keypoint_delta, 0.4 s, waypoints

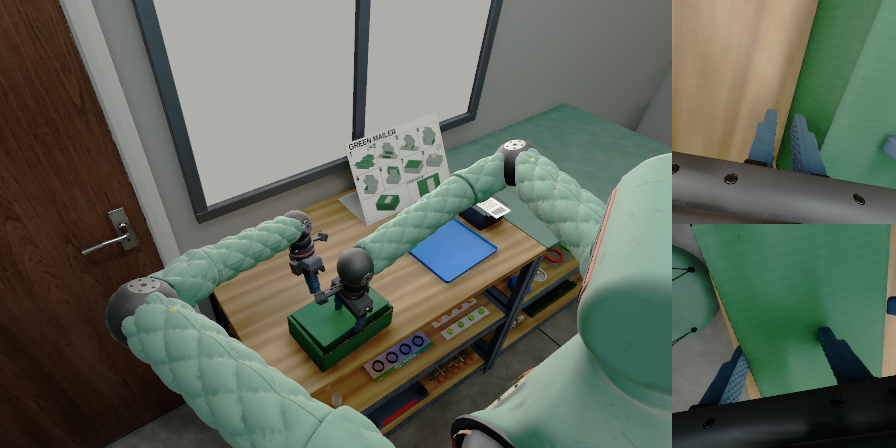R 30 920 672, -6 99 8, -62 -10 78, 71. L -63 960 792, 23 93 -29, 57 -38 -73, 16. Base. Camera 1022, 0 66 75, 100 0 0

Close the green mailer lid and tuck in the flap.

R487513518522486470528517463 L500500500499501501499500501 B500500500
